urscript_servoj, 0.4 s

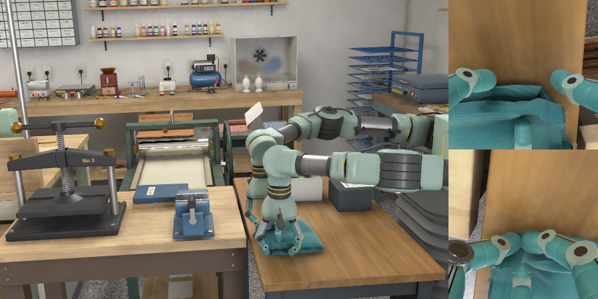R joints 99 7 -107 50 -94 93 27, 640 -40 23, 0 15 -99, -96 27 4, 3, tips 0 -11 145, 8 2 144, -9 4 144. L joints 100 14 -105 60 -101 97 34, 623 92 28, -1 -8 -100, 93 36 -3, 56, tips 0 36 147, 31 -18 146, -31 -18 147. Torso joints 260. Base. Camera 847 1242 622, -7 -96 -27, -100 9 -3
servoj([1.7321, 0.1257, -1.8693, 0.8708, -1.6439, 1.6268, 0.4725]) # right
rq_move(249) # right
set_thumb([0.000, -0.011, 0.145]) # right
set_index([0.008, 0.002, 0.144]) # right
set_middle([-0.009, 0.004, 0.144]) # right
servoj([1.7520, 0.2498, -1.8402, 1.0415, -1.7652, 1.7014, 0.5960]) # left
rq_move(154) # left
set_thumb([0.000, 0.036, 0.147]) # left
set_index([0.031, -0.018, 0.146]) # left
set_middle([-0.031, -0.018, 0.147]) # left
set_torso([0.260])
set_base([0.000, 0.000, 0.0000])

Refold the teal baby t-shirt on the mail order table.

rq_move(255) # right
set_thumb([0.000, -0.003, 0.141]) # right
set_index([-0.004, -0.002, 0.138]) # right
set_middle([0.002, -0.002, 0.139]) # right
servoj([1.7438, 0.2523, -1.8397, 1.0476, -1.7687, 1.6913, 0.6046]) # left
